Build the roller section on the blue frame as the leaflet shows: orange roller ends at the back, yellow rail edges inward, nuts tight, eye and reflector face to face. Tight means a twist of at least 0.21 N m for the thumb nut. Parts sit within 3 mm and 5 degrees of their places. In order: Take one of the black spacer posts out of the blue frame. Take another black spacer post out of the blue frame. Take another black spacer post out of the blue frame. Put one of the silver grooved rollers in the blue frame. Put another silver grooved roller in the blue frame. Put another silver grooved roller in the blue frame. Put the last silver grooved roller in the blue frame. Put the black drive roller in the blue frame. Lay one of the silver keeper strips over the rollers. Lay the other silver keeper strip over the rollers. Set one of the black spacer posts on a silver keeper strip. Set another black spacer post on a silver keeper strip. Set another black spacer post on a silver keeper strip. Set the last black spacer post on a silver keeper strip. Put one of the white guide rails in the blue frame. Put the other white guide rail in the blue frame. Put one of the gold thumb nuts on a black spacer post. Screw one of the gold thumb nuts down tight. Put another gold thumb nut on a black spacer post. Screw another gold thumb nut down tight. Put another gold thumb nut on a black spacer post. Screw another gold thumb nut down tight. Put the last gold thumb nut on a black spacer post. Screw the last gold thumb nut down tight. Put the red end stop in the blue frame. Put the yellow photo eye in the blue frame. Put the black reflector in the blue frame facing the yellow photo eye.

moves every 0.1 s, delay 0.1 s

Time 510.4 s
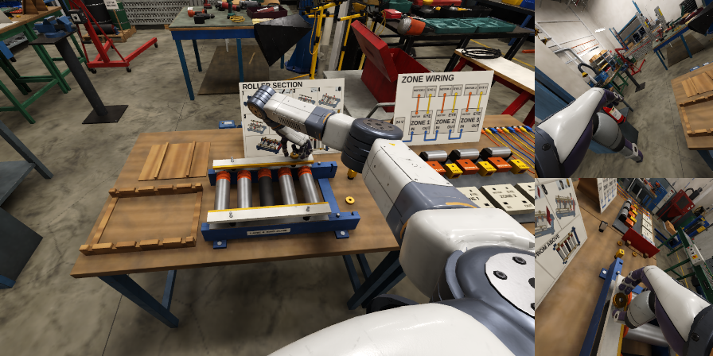C546 R523629403500600500600500491039t515520625i524574626m506573625r490540566l479539559e552574343 L367542273482591538541542419096t515512623i521394624m504394625r487393622l472396602e375552165

R499500500500486500500
R500500500500476500500
R501501500500469500500e531494498
R501501500500460500500
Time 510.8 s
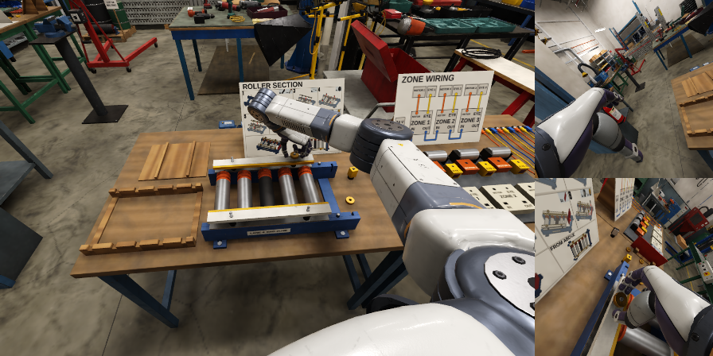C547 R523629403500600500599500514039t515520625i524574626m506573625r490540566l479539560e557573343 L367542273482591538541542419096t515512623i521394624m504394625r487393622l472396602e375552165

R501500499500452500500
R500499499500448501500
R500500499500446501500e548490485
R500500500500446500500
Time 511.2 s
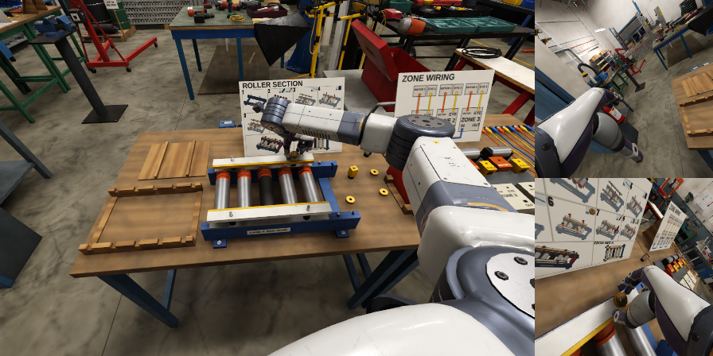C547 R523628403500600500570500572039t515520625i524574626m506573625r490540566l479539560e573570340 L367541273482591538541542419096t515512623i521394624m504394625r487393622l472396602e374552166

R501500500500446500500
R501501500500446500500
R501500501500447501500
R500500501500450501500e526488486
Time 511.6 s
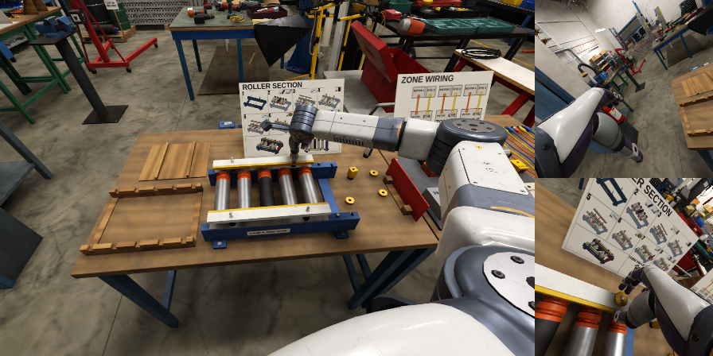C546 R523630403501600500503500600039t515520625i524574626m506573625r490540566l479539560e590567333 L367542273482591538541542419096t515512623i521394624m504394625r487393622l472396602e375552165

R501499501500455501500
R500499501500458501500
R500498502500461502500
R500498503500463502500
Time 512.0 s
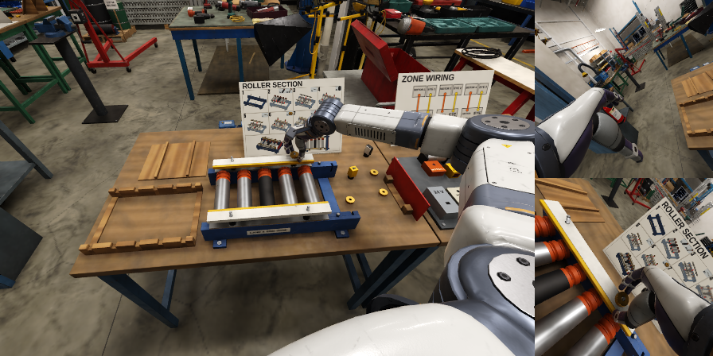C546 R523629402501600500444501583039t515520625i524574626m506573625r490540566l479539560e597563329 L367541273482591538541542419096t515512623i521394624m504394625r487393622l472396602e374552166

R500499502500463501500
R499500501500461500500
R500500500500461500500
R499499500500461501500
